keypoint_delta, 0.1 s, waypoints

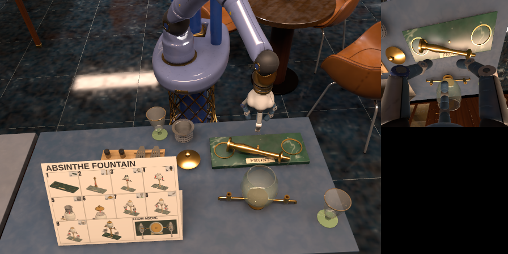R 191 853 800, -1 100 0, 78 1 -62, 56, tips 0 -36 147, 31 18 146, -31 18 146. Base. Camera 1065, -4 74 68, 100 5 0

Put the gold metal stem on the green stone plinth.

R506528495514500520486500481t500500500i500500500m500500500
